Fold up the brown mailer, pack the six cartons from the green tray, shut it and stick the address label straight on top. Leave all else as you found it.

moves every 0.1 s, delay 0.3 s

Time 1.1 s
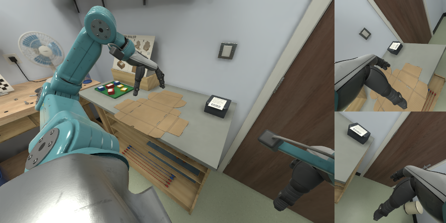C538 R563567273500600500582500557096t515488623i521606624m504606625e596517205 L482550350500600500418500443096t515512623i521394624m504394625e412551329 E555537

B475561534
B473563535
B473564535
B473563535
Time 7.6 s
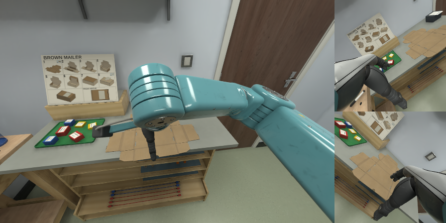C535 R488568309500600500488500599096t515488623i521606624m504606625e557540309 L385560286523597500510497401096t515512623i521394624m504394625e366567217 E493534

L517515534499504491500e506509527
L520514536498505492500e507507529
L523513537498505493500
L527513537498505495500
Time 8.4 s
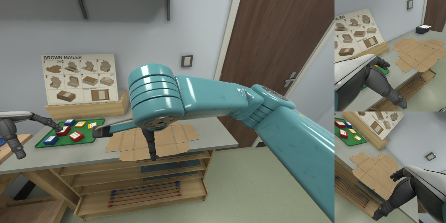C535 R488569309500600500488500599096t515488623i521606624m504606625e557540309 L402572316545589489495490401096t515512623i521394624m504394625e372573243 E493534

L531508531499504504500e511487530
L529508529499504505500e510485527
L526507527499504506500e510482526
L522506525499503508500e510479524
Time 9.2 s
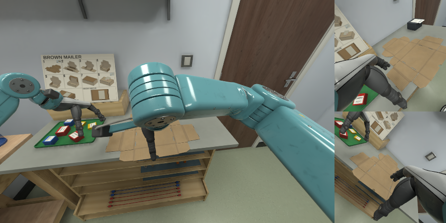C535 R488568309500600500488500599096t515488623i521606624m504606625e557540309 L424578339532592478484482403096t515512623i521394624m504394625e380562264 E493534

L503500516502500510500e508479512
L500499514502500510500e507480509
L498498512502500509500e507481508
L497497511502499508500e507484507
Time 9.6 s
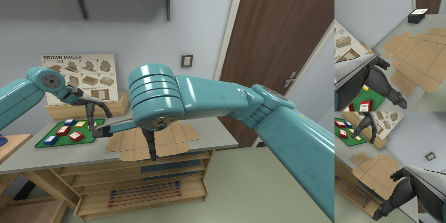C535 R488568309500600500488500599096t515488623i521606624m504606625e557540309 L428579347515597479486481403096t515512623i521394624m504394625e385551272 E493534

L497497510502499507500e506486505
L496498508502499506500e505488505
L496498505501499505500e503491502
L497498503501499503500e502494502
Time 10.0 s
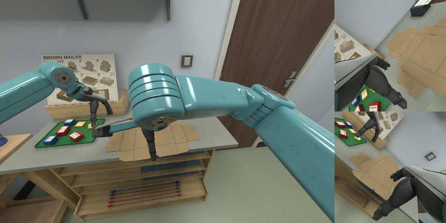C535 R488569309500600500488500599096t515488623i521606624m504606625e557540309 L426579352505598481488482402096t515512623i521394624m504394625e388545275 E493534

L498498502501500502500
hold
hold
hold
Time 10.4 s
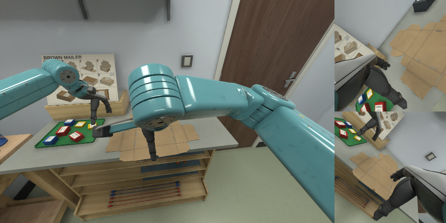C535 R488569310500600500488500599096t515488623i521606624m504606625e557540309 L425578354499598483491483402096t515512623i521394624m504394625e389541276 E493534

R513509519499498499500m500499500e526492499 L503523505t500499500
R525519538497495499500t500501500e550488496 L505547511t500493502i500504501m500503500
R532523548496494500500t500505501i500497501m500498500e555496493 L506559514t500499501i500502501m500502500
R531522548497494500500t500501500i500499500 L505553513t500491502i500504501m500503500
R530522547497494499500i500499500 L502534507t500499500i500501500m500502500
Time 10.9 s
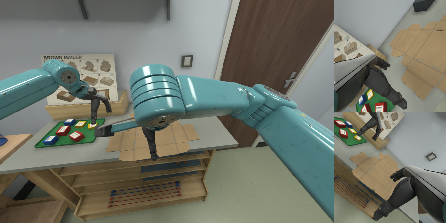C535 R490570312501600500487500599096t515488623i521606624m504606625e561539309 L425581355498599483490483402096t515512623i521394624m504394625e390543277 E493534

R531523547497494499500t500499500 L500513502m500502500
R531523547497494499500 Lt500503499
R531523546497494500500i500499501m500499500 Lt500502500
R530523547497494500500 L500500500
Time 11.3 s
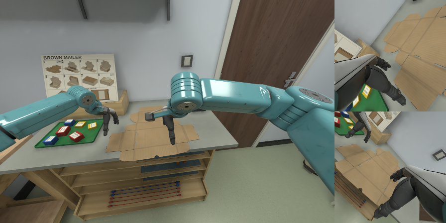C535 R504581334503600494477507597096t515490623i521604625m504604625e583543305 L427602360498598483490482402092t515506625i521399625m504397625e393552279 E493534

R530522547498494499500t500501501m500498500
R531522547498494499500m500499500e502507499
R530522546498495499500i500499500m500499500
R530523546497495499500m500499500
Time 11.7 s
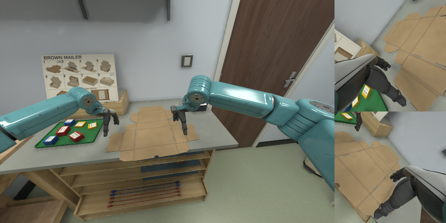C535 R517590354504599489469512594096t515490624i521603625m504604625e589549303 L427602360498599483490483402095t515508624i521398625m504398625e393552279 E493534

R527521543498494499500
R517513528499496500500
R506505510
Rt500501500
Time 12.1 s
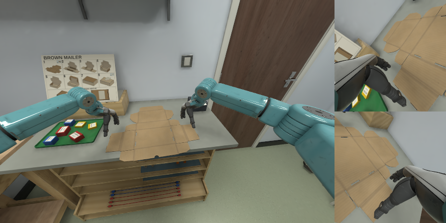C535 R530600373507599484461517591096t515491624i521602625m504602625e584552305 L427602360498599483490483402095t515508624i521398625m504398625e393552279 E493534

hold
hold
R500513501t501499500 L501513501
R501525501t500499500 L502525501
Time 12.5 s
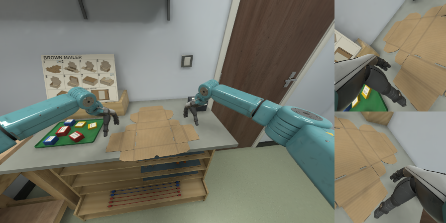C535 R534602378507599484459517590095t515492624i521602625m504602625e583553305 L427602360498599483490483402095t515508624i521398625m504398625e393552279 E493534

R501527500 L502528500
R501520500 L501521500
R500515498 L500515499
R500513498 L500513498
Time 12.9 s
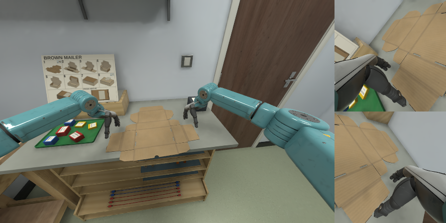C535 R534609378507599484459517590096t516492624i521602625m504602625e583556305 L427609360498598483490483402095t515508624i521398625m504398625e394556279 E493534

R500508499 L500508499
hold
hold
R501502494 L500502494
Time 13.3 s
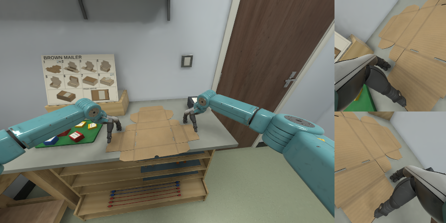C535 R534614377507599485459517590095t515492624i521602625m504602625e583559304 L427614360498599483490483402095t515508624i521398625m504398625e394558279 E493534

R502501488 L501501488
R503500481499501499500e517496495 L502501484
R503501478 L502501483498501500500m500502501e489496491
R504501477499502500500 L502501482
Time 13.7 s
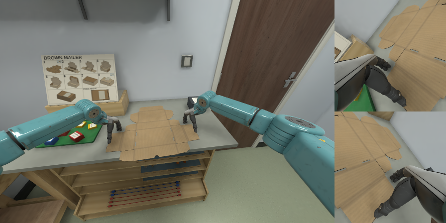C535 R534614376506599486459516590096t515492624i521602625m504603625e586559303 L428614359498599484490484402096t515508624i521398625m504396625e392558277 E493534

R504501477m500499501 L502501481499502500500m500503501
R504501477i500499501 L503502481499502500500
R503501477498501499500m500498501 L503502481
R503501477 L502502481498501500500i500501501
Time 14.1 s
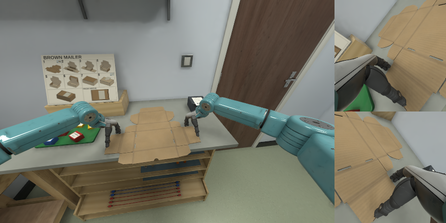C535 R535614367507599486461516591096t515492624i521603625m504603625e594558300 L428614352498599484489484402095t515508624i521398625m504397625e387557273 E493534

R503501478499501500500i500498501 L502502483
R502501486499501500500m501498500 L501502488499501500500
R501501495 L501502495i500502501m501502500
Ri500499500 L500502499
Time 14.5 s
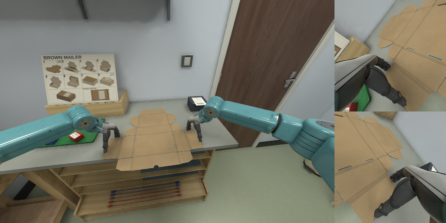C535 R536614359507599485462516591096t515492624i521603625m504602626e598558297 L429614345498599484488484402096t515508624i521397625m504398625e384557270 E493534

Li500503501
Rm499501500
R500496502499501501500 L502496499499502500500m500499500
R500485507497502503500i500502499 L507486498499505499500
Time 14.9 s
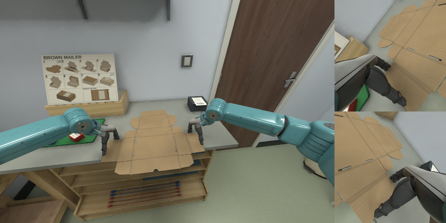C535 R537614355506599485463517591094t515492624i521600626m505601626e601558296 L430614342498599484487484402094t515508624i521398625m505399625e383557269 E493534

R500481511494506509500t500503501i500501499m500498500 L520483493500514498500t500501500i500499500m499498500
R500487513488511519500t500508502i500503499m500498500 L538490484502525498500
R501494513484515526500t500503500i500506498 L551498476503533497500t500502500i500497499m500498500e503501503
R501497513483517528500t500502499i500504498m500497499 L555502473504536496500
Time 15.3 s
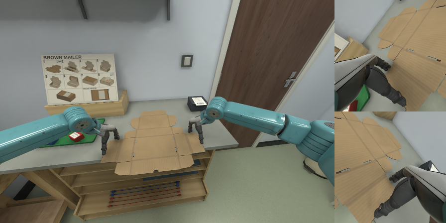C535 R537611356504598483464518592093t515492624i521597627m504601626e600557296 L431612342498599484484483403094t515508624i521400626m505399626e383556269 E493534

R501498512483517528500t500501499m500496500 L554501473504537496500i500496499m500498500
R500499511483517528500 L554502473503537496500t500502500
R500500511483517528500t500503500i500498498m500496500e499514497 L554502474503536496500t500502500i500497499m500498500
R500500510483517527500t500509501i500502500 L554502474503536496500
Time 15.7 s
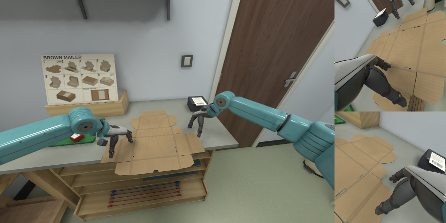C535 R535607361468589466475527593086t515497625i521597627m504599625e600560296 L449609333496599489444489418096t515509624i521399626m504397626e384557270 E493534

R500500510483518527500t500521501i500494501m500493500 L549504476503533496500t500501500m500498500
R499500509483518528500t500501500i501501499m500497500 L541510479503528496500i500499500e522509514
R498502508485516526500t500496499i500496498m500498500 L527515487502519497500
R497505506487513522500 L512518496
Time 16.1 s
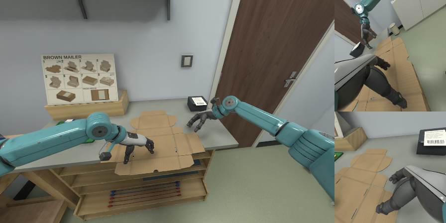C535 R534605365429558460484541590079t515501625i521595627m504594625e599566294 L472610322497600497410496458096t515511623i521395624m504395626e391560276 E493534

R497506504491509515500i500499497 L502520501500502500500
R498503502496505507500t500507500i500504500m500497500 L499518504
R489501499t500514500i500499501m500495500 L499514503
R472501497500500500500t500499500i500498500m500501500
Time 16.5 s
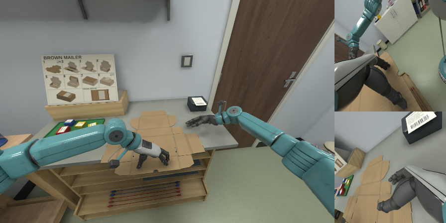C535 R532605369406519471486555582071t515504625i521591626m504590625e597575292 L484616317500600500401500485096t515512623i521395625m504394626e398565280 E493534

R458501495m500502500
R454500495
R454500495 Lm499501500
R455499495e486500508
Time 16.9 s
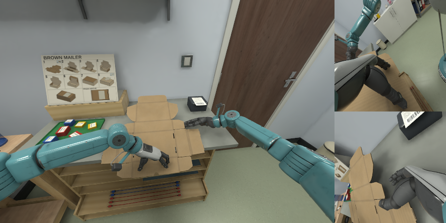C535 R527605369404512474485557581062t515512625i521591626m504587625e596578292 L484621318500600500401500485096t515512623i521395625m504393625e399568280 E493534

R465500496t500499500e489498507 L500495501
R482500498 L499486501
L499479502m500501500
L498478505501500500500
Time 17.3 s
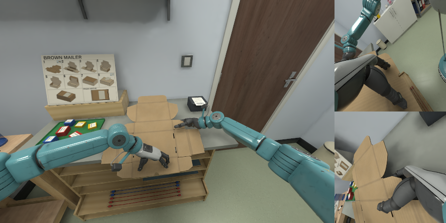C535 R506605367404512474485557581070t515505625i521590626m504590625e589578295 L484621318500600500401500485096t515512623i521395625m504393625e399567280 E493534

L494479515503500501500
Ri501499500 L490481531508500501500m500499500
L489486541510500502500
L488491546511500502500e508492507
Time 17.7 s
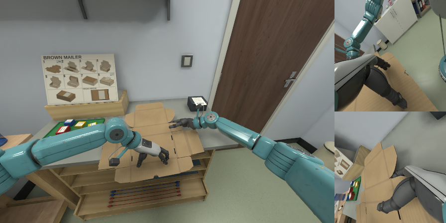C535 R503605367404512474485557581071t515504625i521590626m504590625e588578296 L484614319500600501401500485096t515512623i521395625m504394625e398564280 E493534

L488498545511500502500e509495507
L488504542510500501500e510500506
L492510531508500501500
L496516515
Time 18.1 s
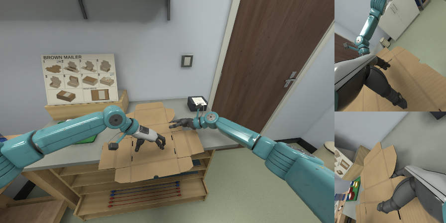C535 R503605367404512474485557581071t515504625i521590626m504590625e588578295 L479607335498599513401500485096t515512623i521395625m504393625e401561283 E493534

L499520504
L499522500
Ri500498500 L499520499m501501500
L499515498
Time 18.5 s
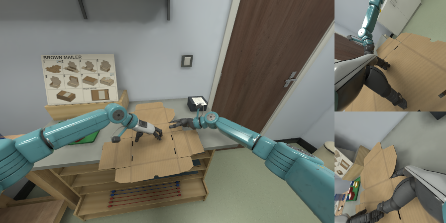C535 R503605367404512474485557581071t515504625i521590625m504590625e588578295 L476611348497597524401500485096t515512623i521395625m504393625e404562284 E493534

Ri502496500
Ri502495500
Ri503494500 Lm502501501
Li501498499m503501501
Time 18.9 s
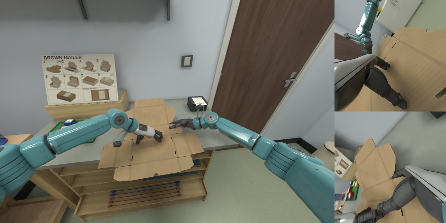C535 R503606367404512474485558580072t515504625i519593625m504590625e588579296 L476616348498597525401502485096t514513623i520395624m503393625e404565284 E493534

Ri503494501 Lt502499500
Lm503501501
Ri503494501 Li501497499
Lm503501501
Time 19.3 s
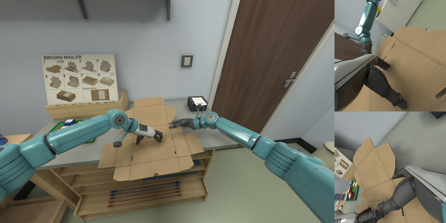C535 R503606367404512474485558580072t515504625i520591625m504590625e588578296 L476616348498597525401502485096t514513623i521395625m503393625e404565284 E493534

R500499500 Lt502498501i501497499
hold
hold
hold
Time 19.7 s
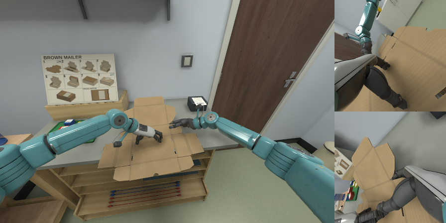C535 R503605367404512474485558580071t515504625i521590625m504590625e588578296 L476616349498597525401502485096t515513622i521395624m504393625e404565284 E493534

R496499491509494500500 Lm503502501
R492498482519490499500 Lt502499500
R493500477528493498500 Lt502498500
R497503476534499498500
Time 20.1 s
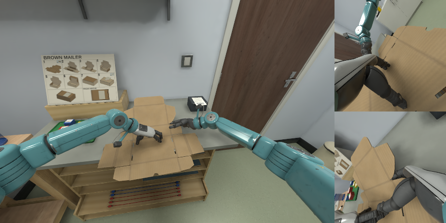C535 R503605366405513472484554582071t515504625i522590625m504590625e589579295 L476616348498597525401502485096t515512623i522394624m504393625e404565284 E493534

R499508479536501495500 Lt501497500
R498511484536501492500 Lt501496501
R498512490535499488500i499495501 Lm500502500
R497512493533498486500t500499500i499497501m500501500e505505493 Lt501495501i499500500m499502500
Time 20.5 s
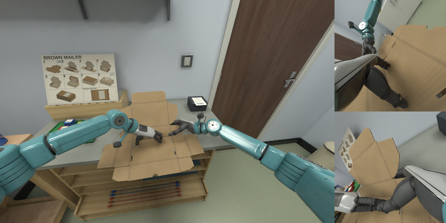C535 R502607358407530479482514597071t515504625i523590625m504590625e596585287 L476616348498597525401501485096t516512622i522393624m506393626e404565284 E493534

R496512494527497490500i499499500e499511492 Lt500495501i499501500
R496514494520497495500t500498500i500501500m500502500e492522486 Lm499502501
R496516495515498498500i501502500e485532480 Lm499502501
R498516496513499500500e483533478
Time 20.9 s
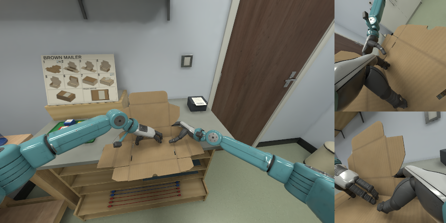C535 R502611356413549495482476595070t515503625i521588626m504590625e598587284 L476616348497597525401501485096t516511622i521393624m506394625e404565284 E493534

R497516495i501501500e487523484 Li500501501m499501501
R497514496503500498500t490496499i500501500 Lm499501501
R496513497t487494499
Rt485493499
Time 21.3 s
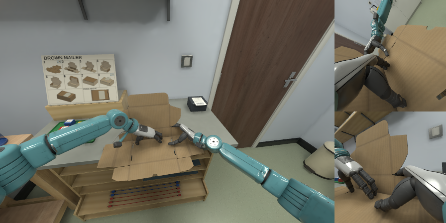C535 R503614356413549504480457588070t525506625i521591626m504592625e593599277 L476616348497597525401501486096t515510623i521393624m505394625e404565284 E493534

Rt484492499 Li501502501
Rt482491499
Rt480490498 Lt502497501
Rt478490498 Lm499501500
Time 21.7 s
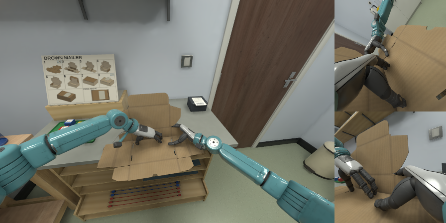C535 R503614356413549504480457588071t525506624i521592625m504592625e593598277 L476616348497597525401501486096t515510623i521394624m504394625e404565284 E493534

Rt476489497
Rt474489496i501499500m500501500
Rt473489496
Rt471488495i501499500 Lm499500501
Rt470488495 Lt503497500
R497514497t468488494
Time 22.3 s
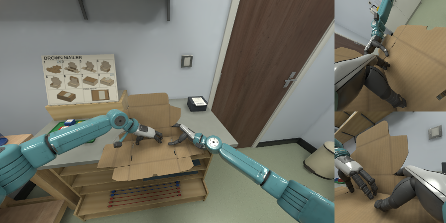C535 R502613356413548504481458589072t523505625i521592625m504592625e593598277 L476616348497597525401501486096t515510623i521394624m504394625e404565284 E493534

Rt468487493
Rt468487493m500499500 Lt503497501
R497515497504499497500t467486492 Lm500501500
Ri502501500
hold
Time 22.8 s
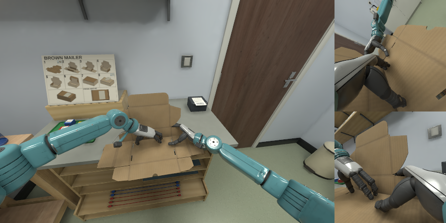C535 R502613356412548504481459589072t522505625i520591625m504593625e594598277 L476616348497597525401501486096t515509622i521394624m503393626e404565284 E493534

Rt480490497i502500500
Rt490499499i501497500m500498500
Rt493505500i500495500m500497500
Rt492505500i500494500m500497500 Lm501500500
